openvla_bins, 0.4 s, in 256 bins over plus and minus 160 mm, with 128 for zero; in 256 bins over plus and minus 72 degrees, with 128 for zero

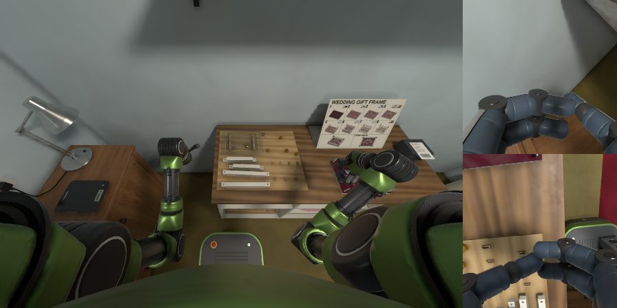R 471 94 674, 0 53 85, -1 85 -53, 0, tips 0 -6 128, 12 3 130, -12 4 130. L -246 -29 803, -24 -29 93, 40 84 36, 0, tips 0 34 145, 12 19 115, -12 18 115. Base. Head 0 57. Camera 1625, 0 -53 -85

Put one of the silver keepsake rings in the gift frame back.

128 128 128 128 128 128 0 128 128 128 128 128 128 128 128 128 168 106 151 126 153 197 1 128 128 128 128 128 128 128 128 128 128 128 128 128 128
